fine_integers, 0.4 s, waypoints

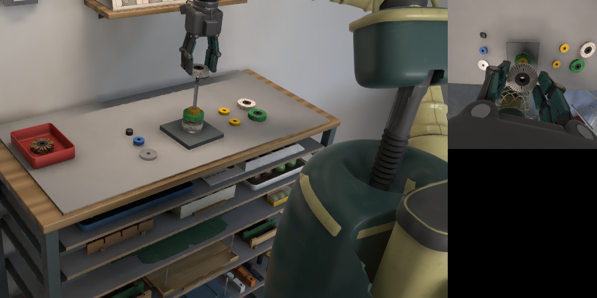R 671 64 222, 0 0 -100, -1 -100 0, 55. Camera -475 659 756, 73 -45 -52, -46 -88 12
67060,6449,22160,31413,-97,1,5546

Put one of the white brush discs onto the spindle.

67032,6478,17098,31410,-103,13,4967
